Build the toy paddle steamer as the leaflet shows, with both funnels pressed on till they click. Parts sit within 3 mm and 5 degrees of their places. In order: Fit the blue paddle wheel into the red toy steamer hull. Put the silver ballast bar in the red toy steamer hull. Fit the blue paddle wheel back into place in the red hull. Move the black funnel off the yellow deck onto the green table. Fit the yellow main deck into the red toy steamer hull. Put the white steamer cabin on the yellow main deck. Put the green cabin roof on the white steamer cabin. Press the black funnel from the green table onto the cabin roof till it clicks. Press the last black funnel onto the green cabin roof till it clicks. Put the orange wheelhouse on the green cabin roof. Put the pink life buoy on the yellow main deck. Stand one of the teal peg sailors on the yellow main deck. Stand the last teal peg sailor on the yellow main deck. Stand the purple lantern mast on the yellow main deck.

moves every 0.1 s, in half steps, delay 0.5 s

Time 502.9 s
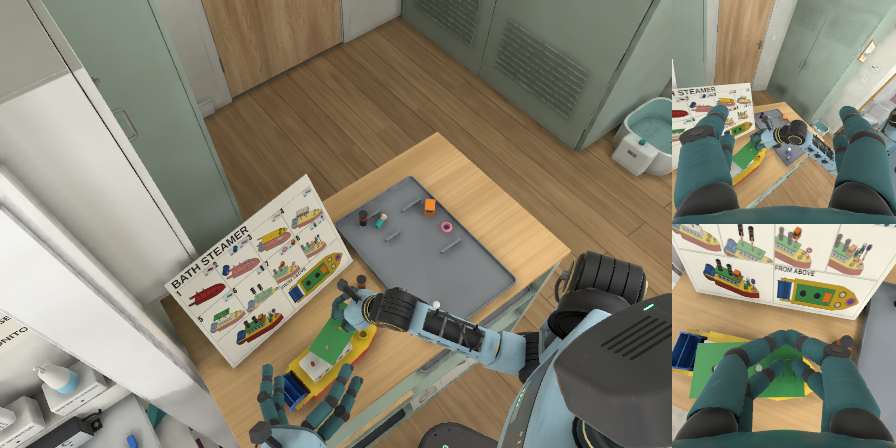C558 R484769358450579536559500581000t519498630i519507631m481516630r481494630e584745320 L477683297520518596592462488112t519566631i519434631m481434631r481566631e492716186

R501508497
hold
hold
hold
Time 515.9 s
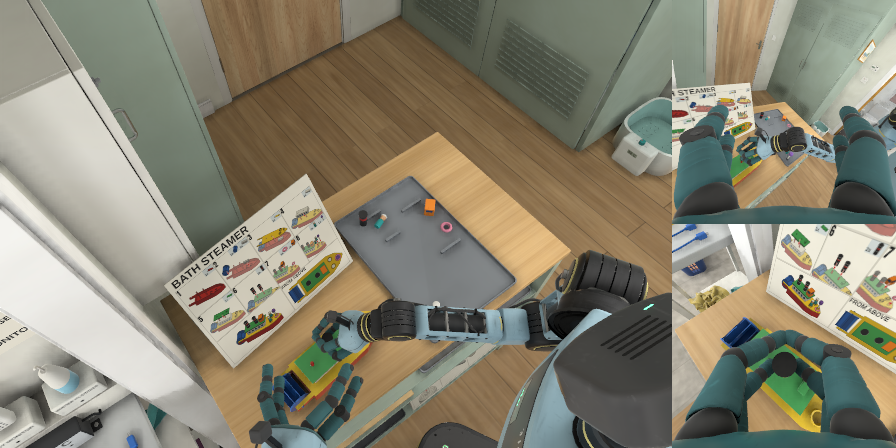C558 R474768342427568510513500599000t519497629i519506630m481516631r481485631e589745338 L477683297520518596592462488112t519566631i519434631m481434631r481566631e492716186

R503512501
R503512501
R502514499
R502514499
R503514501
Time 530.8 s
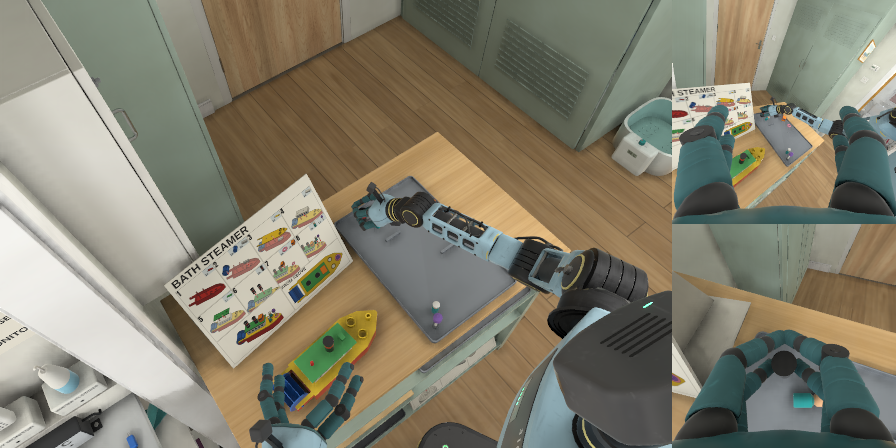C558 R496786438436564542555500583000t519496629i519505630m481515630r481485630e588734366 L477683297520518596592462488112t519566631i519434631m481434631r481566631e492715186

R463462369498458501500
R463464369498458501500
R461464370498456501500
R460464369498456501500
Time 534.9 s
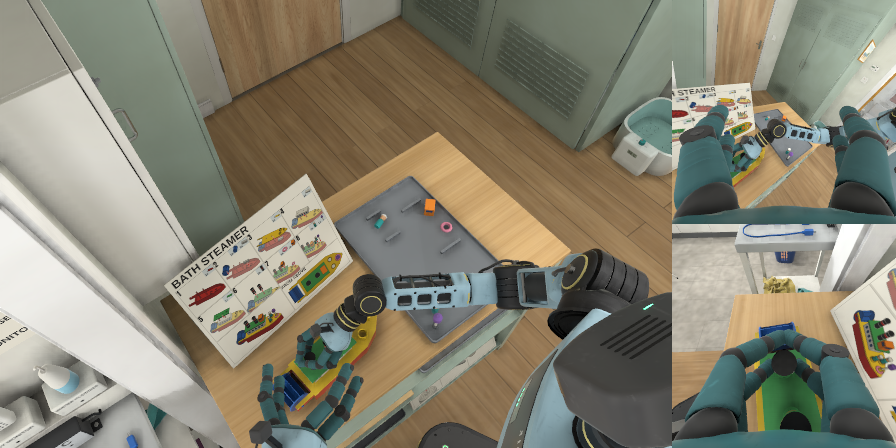C558 R464775332435563458445500584000t519496629i519505630m481515630r481485630e577738357 L477683297520518596592462488112t519566631i519434631m481434631r481566631e492716186

hold
hold
hold
hold
hold
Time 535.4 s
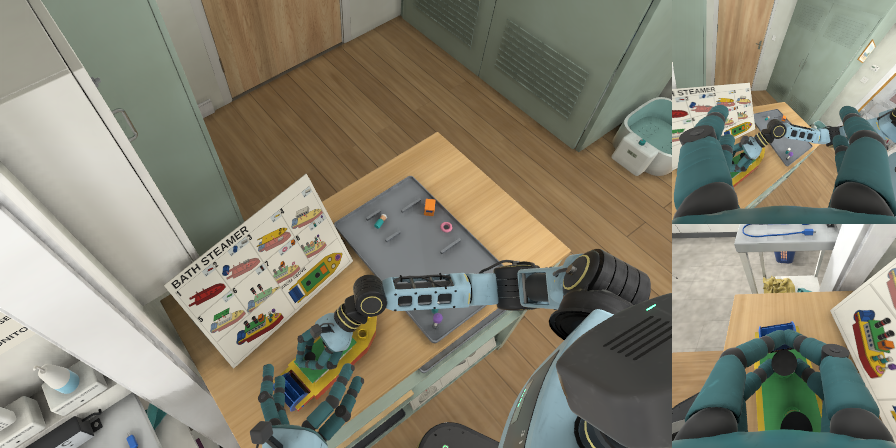C558 R464775332435563458445499584000t519496629i519505630m481516630r481485630e577738357 L477683297520518596592462488112t519566631i519434631m481434631r481566631e492716186

hold
hold
hold
hold
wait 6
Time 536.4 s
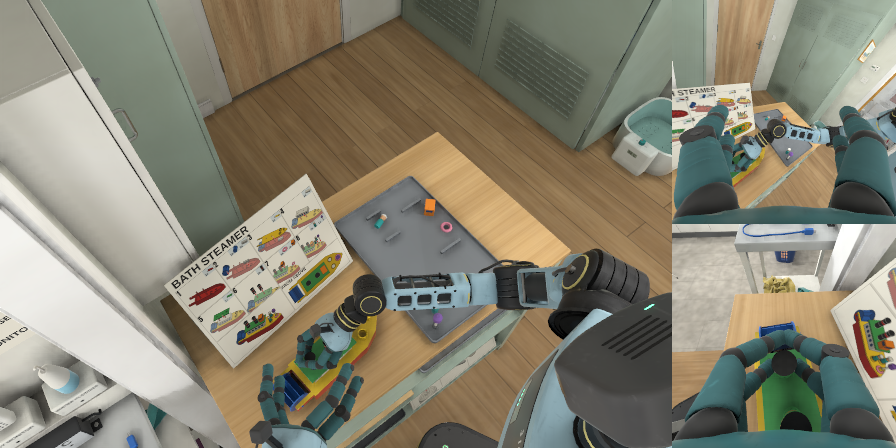C558 R464775332435563458445500584000t519496629i519505630m481515630r481485630e577738357 L477683297520518596592462488112t519566631i519434631m481434631r481566631e492716186

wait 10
R503494501
R503488501
hold
hold
hold
R503494498
hold
hold
hold
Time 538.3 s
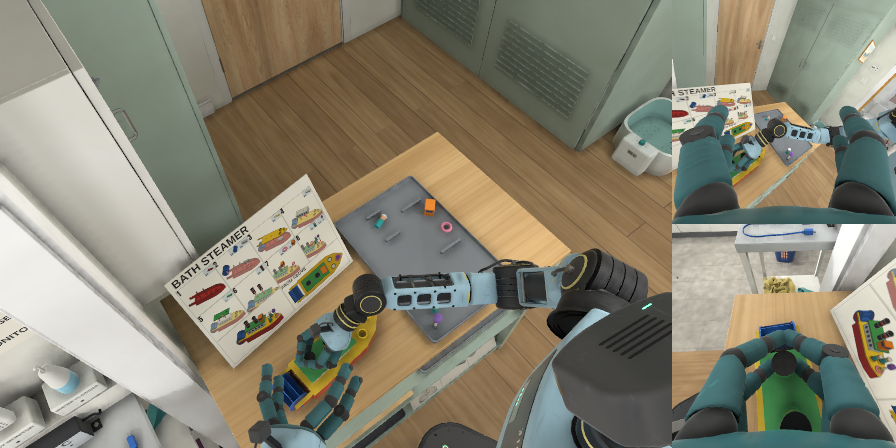C558 R464774332435563458445500584000t519496629i519505630m481516630r481485630e577738357 L476683297520518596592462488112t519566631i519434631m481434631r481566631e492716186

hold
R503504501
R503508501
R503510501
hold
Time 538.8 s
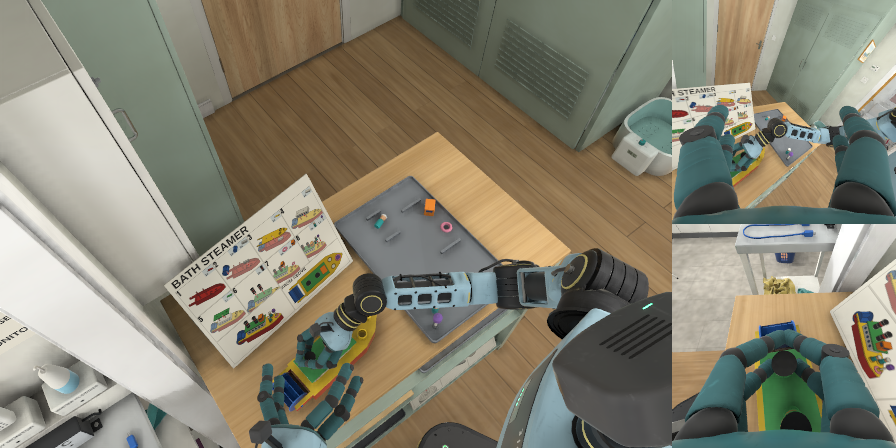C558 R464774332435563458445500584000t519496629i519505630m481516630r481485630e577738357 L477683297520518596592462488112t519566631i519434631m481434631r481566631e492716186

hold
hold
hold
hold
hold
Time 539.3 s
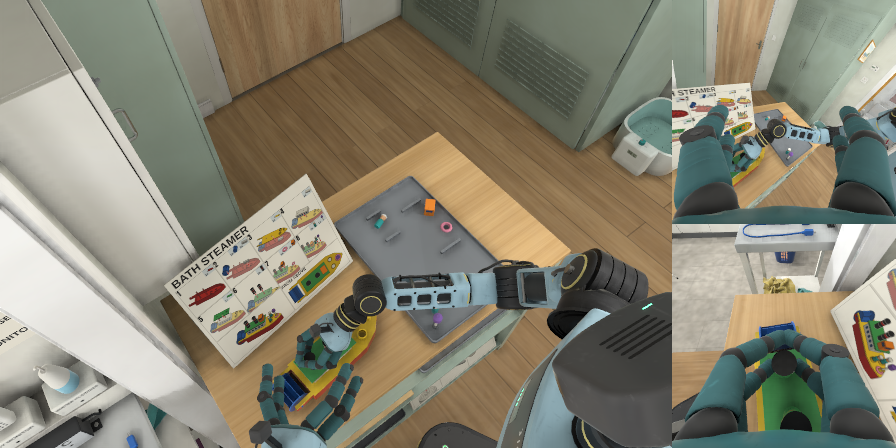C558 R464775331435563458445500584000t519496629i519505630m481515630r481485630e577738357 L477683297520518596592462488112t519566631i519434631m481434631r481566631e492716186

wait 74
Rt500527481
Rt500520487i500467474m500465478r500535478
Rt500501497i500491492m500485493r500515493
Rt500482501i500515500m500506500r500494500
Rt500480502i500521501m500510501r500490501
Rm500511501r500489501
Rm500507501r500492501
Rm500502500r500497500
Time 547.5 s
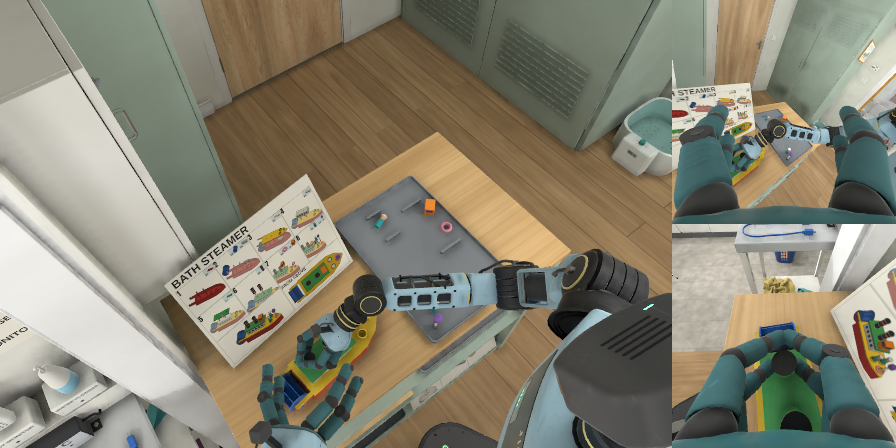C558 R464775332435563458445500584000t519495629i519505630m481516630r481485630e577738357 L477683297520518596592462488112t519566631i519434631m481434631r481566631e492716186

hold
R502488499r500501500
R502474499
R503452501
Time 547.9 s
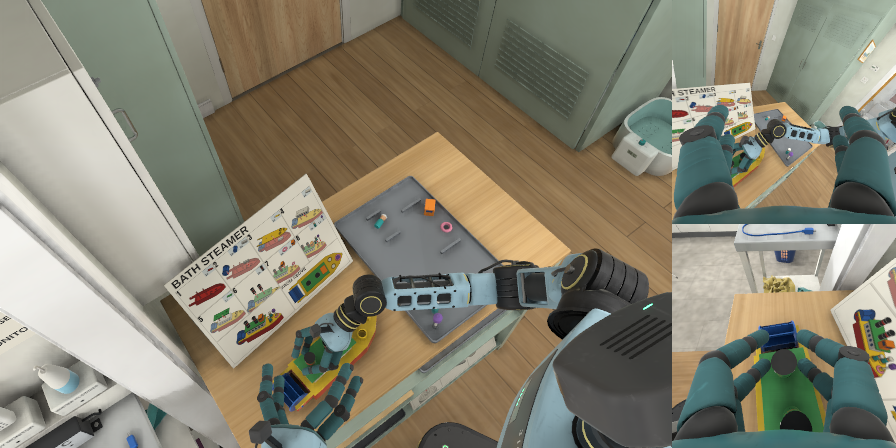C558 R464775332435563458445500584031t519476631i519523631m481525631r481475631e577738357 L477683297520518596592462488112t519566631i519434631m481434631r481566631e492716186

R503432501
R503410501
R502396499
R502390499
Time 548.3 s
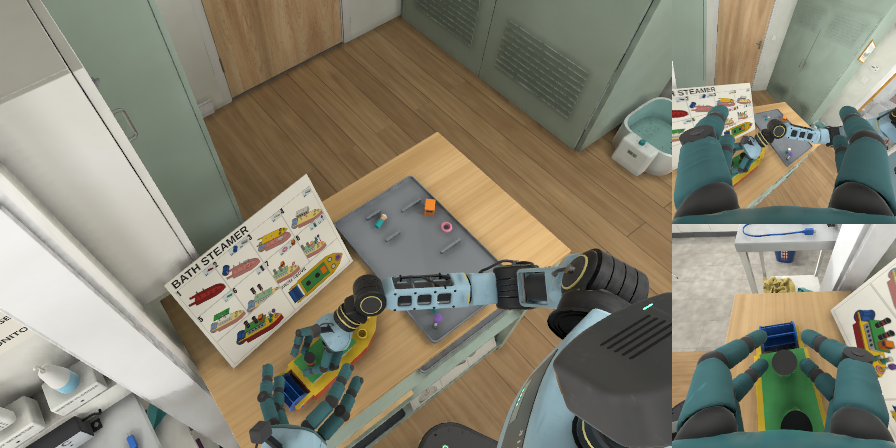C558 R464774332435563458445500584034t519475631i519525631m481526631r481474631e577738357 L477683297520518596592462488112t519566631i519434631m481434631r481566631e492716186

R502392499
R503404501
R503418501
R502438499
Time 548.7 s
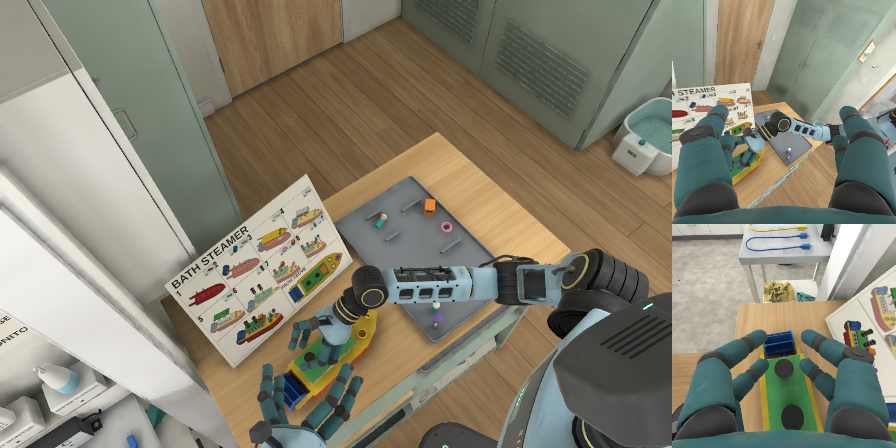C558 R464763332435563458445499584034t519475631i519525631m481526631r481474631e577737359 L477683297520518596592462488112t519566631i519434631m481434631r481566631e492716186

R502454499
R502472499
hold
R504494500
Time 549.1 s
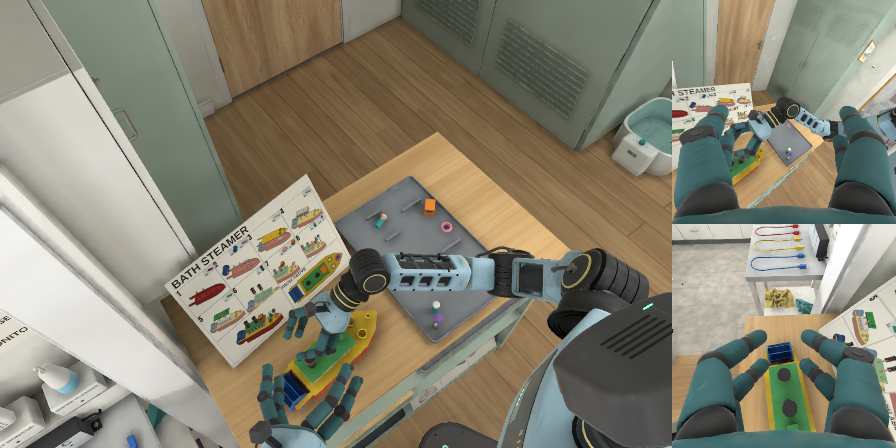C558 R464745332435563458446499584034t519475631i519525631m481526631r481474631e573734362 L477683297520518596592462488112t519566631i519434631m481434631r481566631e492716186

hold
hold
hold
R502502499 L503502501
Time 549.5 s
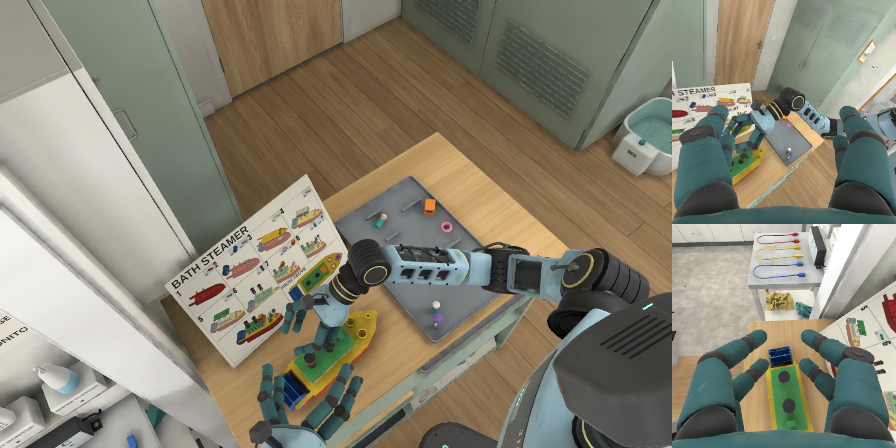C558 R464738332435563458445500584034t519475631i519525631m481526631r481474631e571733363 L477683297520518596592462488112t519566631i519434631m481434631r481566631e492716186

R502514499e498512501 L503512501e499514503
R502530499e498530501 L503530501e498532501
R503548501e500546500 L503548498e500548500
R501560502e502554499 L502562499e503558498
R503562501e502556499 L502562499e504558500
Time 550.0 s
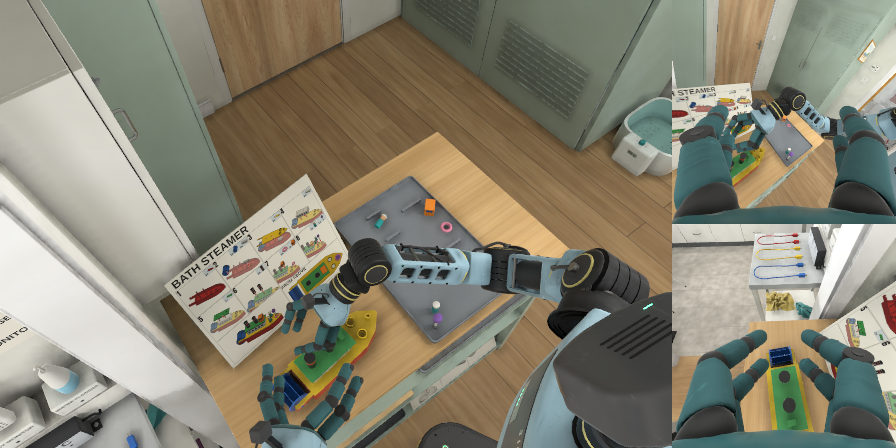C558 R465738332435563458445500584034t519475631i519525631m481526631r481474631e571732364 L477683297520518596592462488112t519566631i519434631m481434631r481566631e492716186

R502560499e502554499 L503558501e503556501
R502552499e500552500 L504552500e498552501
R503540501e494550501 L504540500e493548504
Re494534501
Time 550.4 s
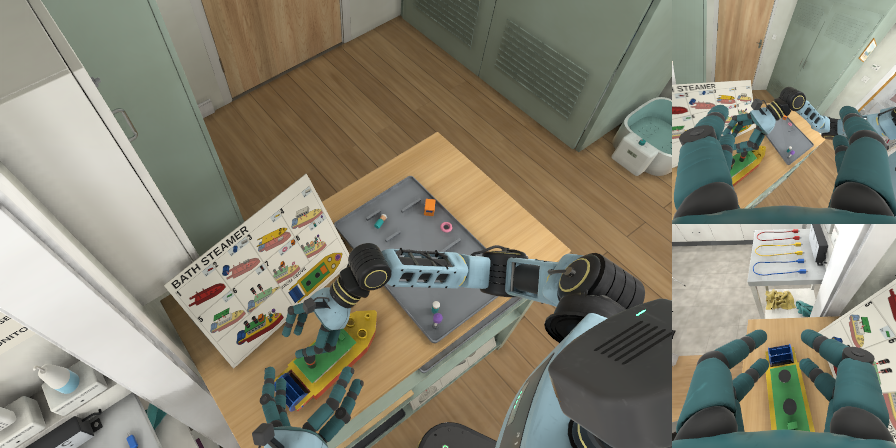C558 R464743332435563458445500584034t519475631i519525631m481526631r481474631e571736364 L477689297520518596592462488112t519566631i519434631m481434631r481566631e492720186

hold
hold
hold
R511502512498502501500t500492500i500507500m500507500r500493500
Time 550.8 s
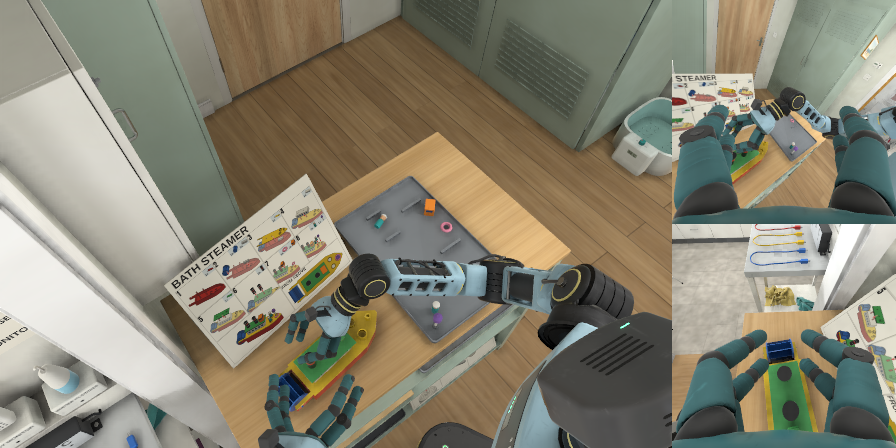C558 R464754332435563458445500584034t519475631i519525631m481526631r481474631e571746363 L477699297520518596592462488112t519566631i519434631m481434631r481566631e493729186

R522506527498506501500t500489500i500511500m500510500r500490500
R539510549498510501500
R552514567499514503500r500494500
R565516587499518503500m500503500
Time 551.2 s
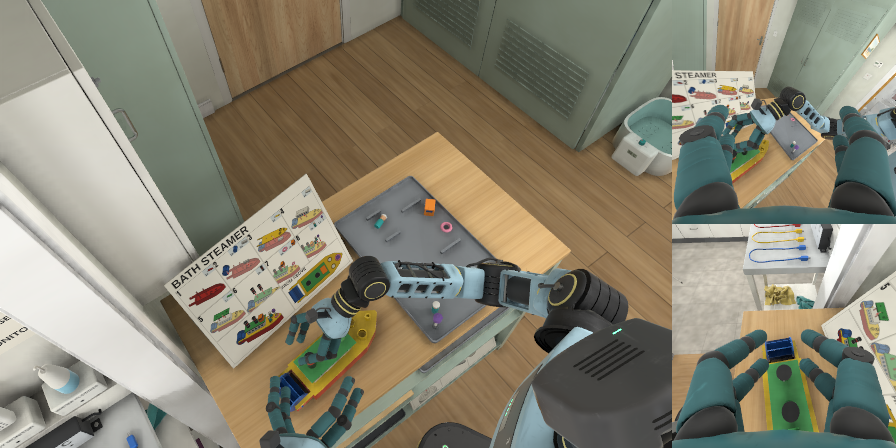C558 R464755332435563458445500584034t519475631i519525631m481526631r481474631e570750364 L477701297520518596592462488112t519566631i519434631m481434631r481566631e492733186

R575520600498520504500
R580522609498522504500
R582522612499522503500
R582522612500522504500
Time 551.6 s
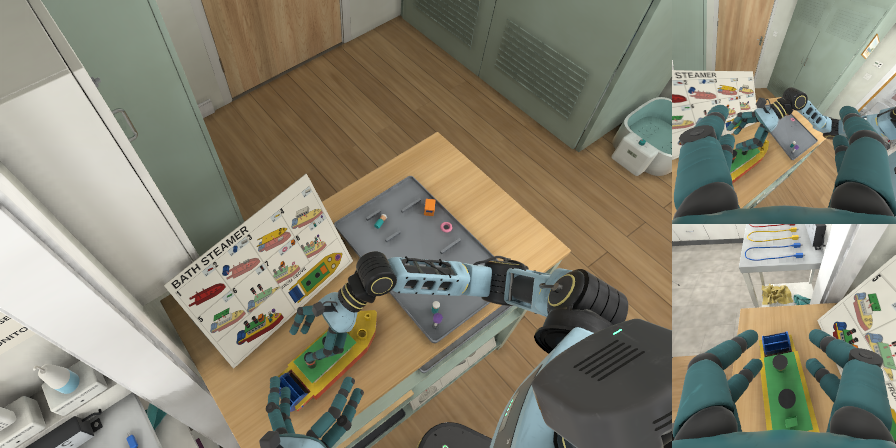C558 R468756337433563460448500586054t519465631i519535631m481534631r481466631e575750365 L477701297520518596592462488112t519566631i519434631m481434631r481566631e492733186

R582522612500522504500
R584524611500522504500
R584524611499522503500
R582524612499524503500
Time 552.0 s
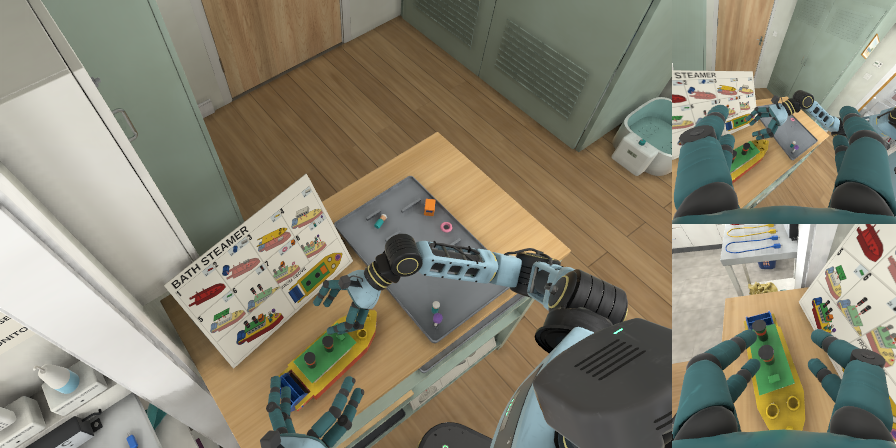C558 R480760354427560467459500591056t519464631i519536631m481536631r481464631e591750368 L477701297520518596592462488112t519566631i519434631m481434631r481566631e492733186

R580522613499524503500
R582522612500524504500
R582524612500524504500
R582524612500524504500
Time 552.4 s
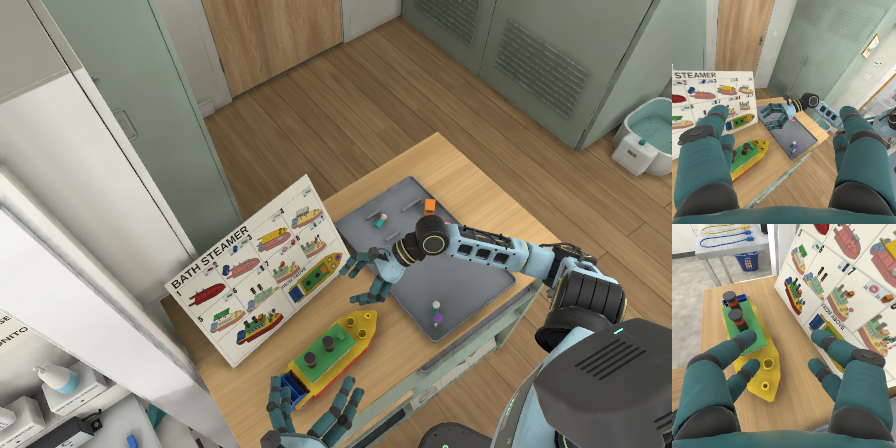C558 R494763373422558476471500596056t519464631i519536631m481536631r481464631e608746369 L477701297520518596592462488112t519566631i519434631m481434631r481566631e492733186

R582524612500524504500
R583524614500524504500
R585524613499524503500
R584524611501524502500
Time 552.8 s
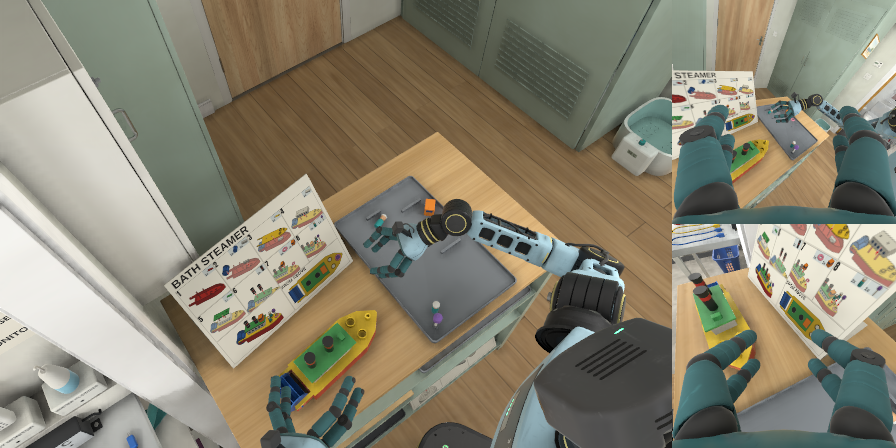C558 R507767392418556486483500599056t519464631i519536631m481536631r481464631e619743366 L477701297520518596592462488112t519566631i519434631m481434631r481566631e492733186

R582524612502524503500
R581526610502524503500
R580528609502524503500
R574526598502522503500
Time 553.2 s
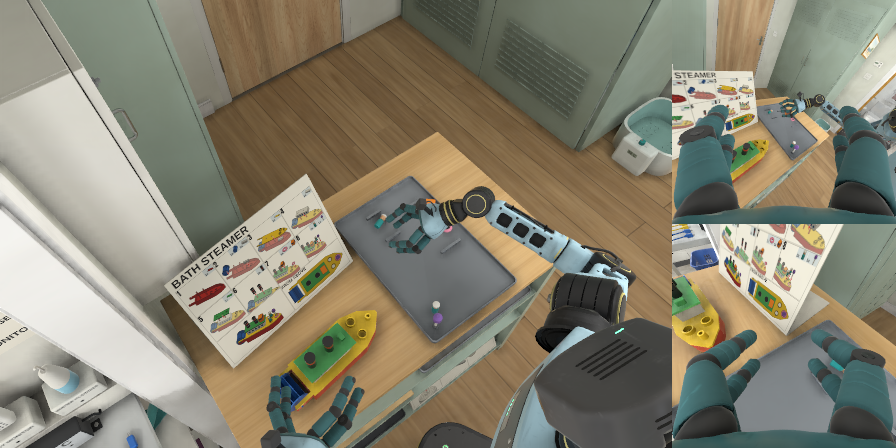C558 R520771412416554497496500600056t519464631i519536631m481536631r481464631e623743362 L477701297520518596592462488112t519566631i519434631m481434631r481566631e492733186

R564526585501520502500
R549524566501516502500
R538522550501512502500
R524518530
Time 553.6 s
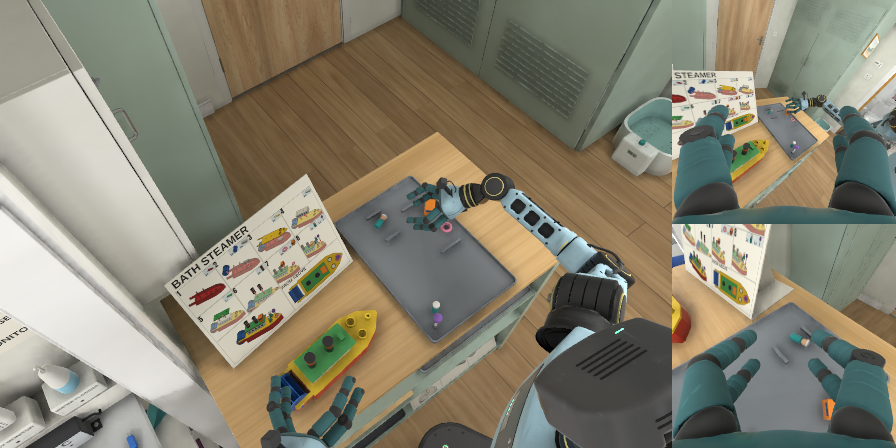C558 R534775431415552508509500600056t519464631i519536631m481536631r481464631e622743362 L477701297520518596592462488112t519566631i519434631m481434631r481566631e492733186

R513512515500504500500
hold
R502502499
hold
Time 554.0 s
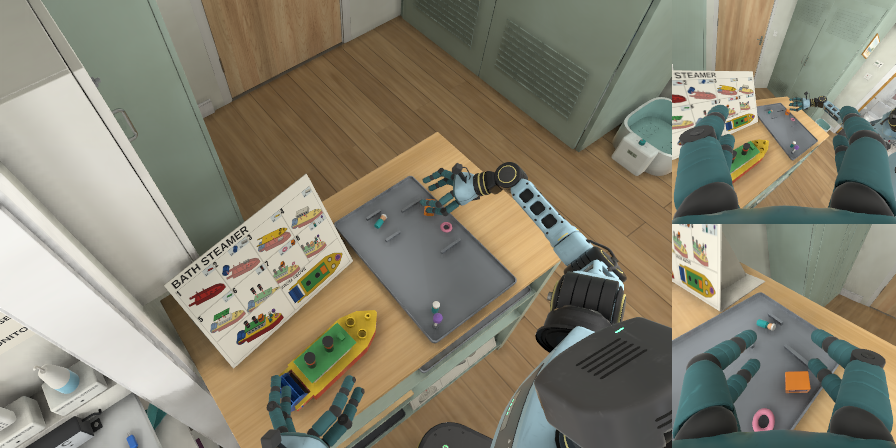C558 R544779445415550517519500598056t519464631i519536631m481536631r481464631e619743365 L477701297520518596592462488112t519566631i519434631m481434631r481566631e492733186

hold
hold
hold
R501498497
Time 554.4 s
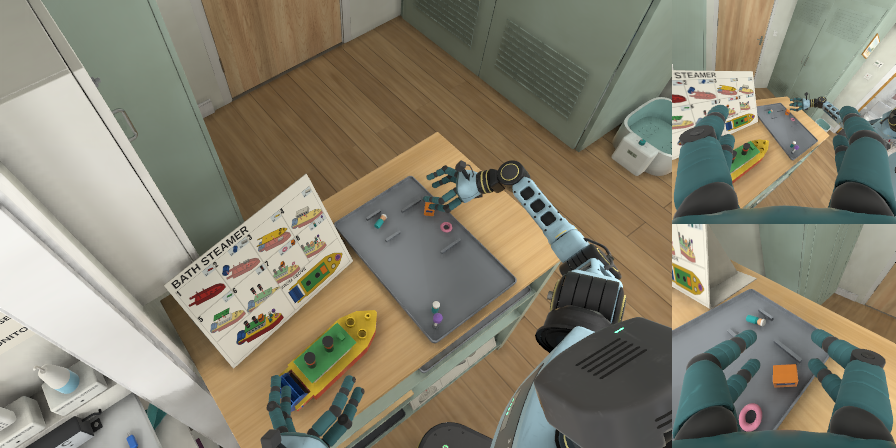C558 R546781449415550519522500598056t519464631i519536631m481536631r481464631e617743366 L477701297520518596592462488112t519566631i519434631m481434631r481566631e492733186

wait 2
R501506497501498502500
R502516499501496502500
R502530499501494502500
R500538500501494502500
R500544500
R502544499
R501540497
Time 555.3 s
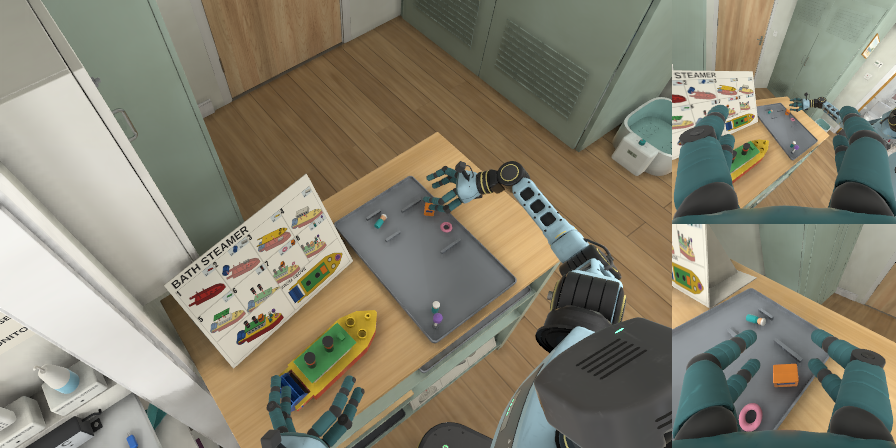C558 R546782449415550519521500598056t519464631i519536631m481536631r481464631e617743366 L477701297520518596592462488112t519566631i519434631m481434631r481566631e492733186

R502532496500500500500
R501522497
R502514499
hold
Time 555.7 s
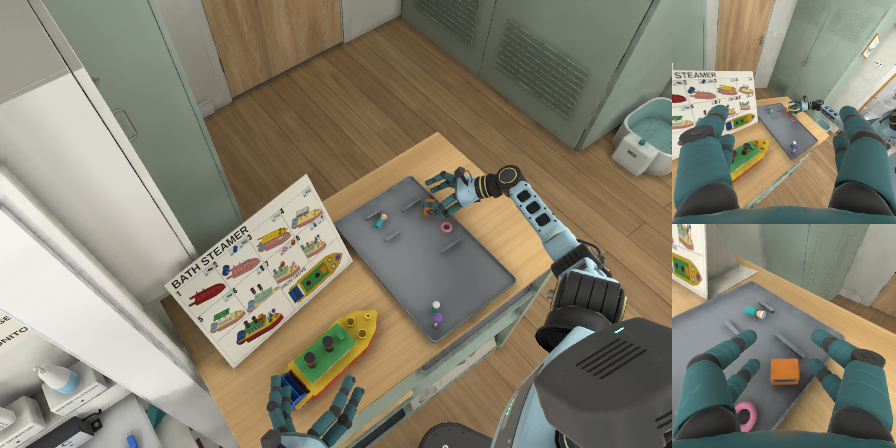C558 R546789449414549516518500598056t519464631i519536631m481536631r481464631e613744368 L477701297520518596592462488112t519566631i519434631m481434631r481566631e492733186

R502502499
hold
hold
Rt500506500i500494500m500494500r500506500
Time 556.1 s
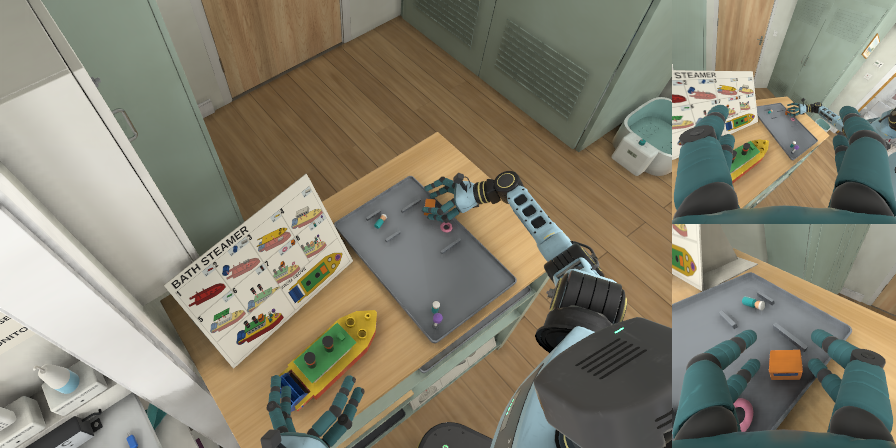C558 R546794449414548516518500598056t519464631i519536631m481536631r481464631e610745368 L477701297520518596592462488112t519566631i519434631m481434631r481566631e492733186

Rt500512500i500488500m500488500r500512500
Rt500512500i500488500m500488500r500512500
Rt500511500i500488500m500488500r500512500
Rt500505500i500495500m500495500r500505500
Rt500504500i500495500m500501500r500500499
Rt500503499i500496499m500493498r500507498
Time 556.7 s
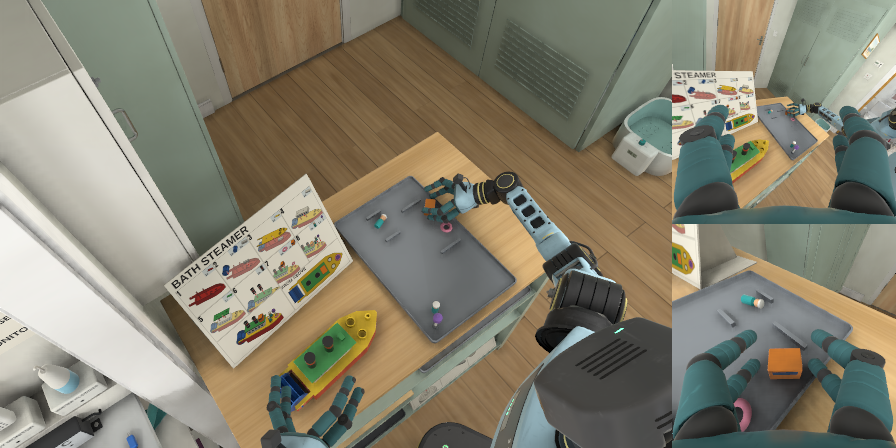C558 R546795449414549516518500598054t519465631i519535631m481535631r481465631e609745369 L477701297520518596592462488112t519566631i519434631m481434631r481566631e492733186

Rt500511496i500484495m500480494r500520494
Rt500518492i500473488m500468487r500532487
Rt500519490i500472484m500463482r500537482
Rt500491504i500511505m500494500r500505500
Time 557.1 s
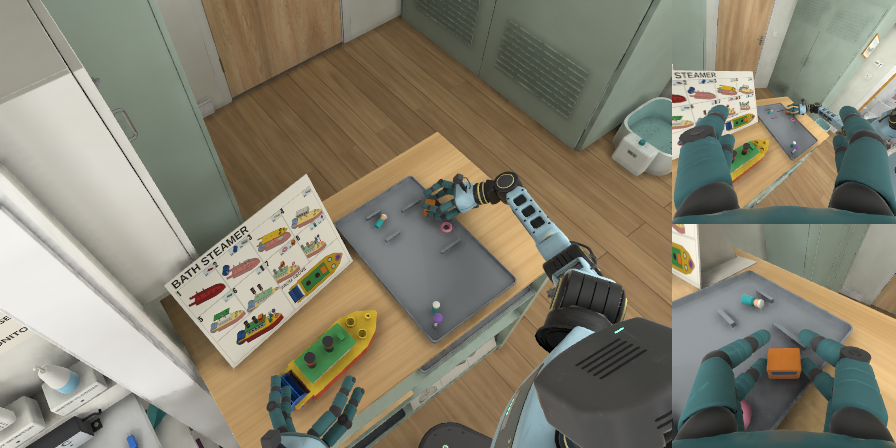C558 R546795449414549516518500598027t519479631i519522631m481525632r481475632e609745369 L477701297520518596592462488112t519566631i519434631m481434631r481566631e492733186

Rm500494500r500506500
Rm500492500r500507500
Ri500508502m500490499r500509499
Rm500489498r500510498
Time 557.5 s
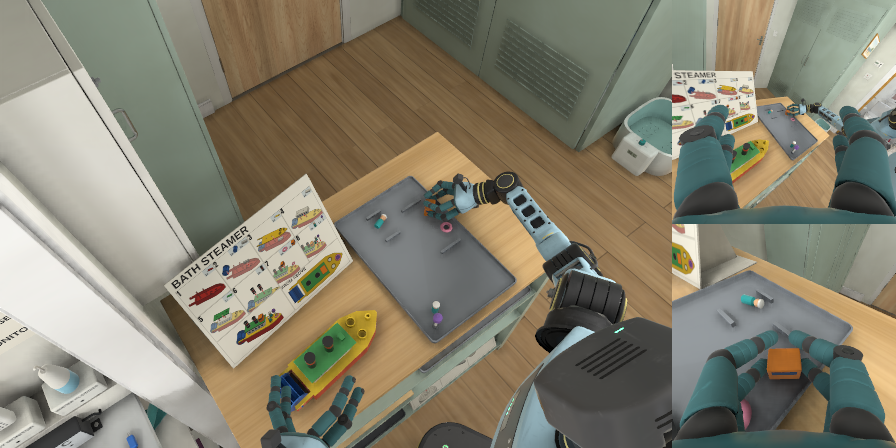C558 R546795449414549516518500598001t519490627i519508627m481524631r481476631e609745369 L477701297520518596592462488112t519566631i519434631m481434631r481566631e492733186

Rm500488497r500512498
Rm500487497r500513497
R501492497m500486496r500514497
R501478497m500485496r500515496
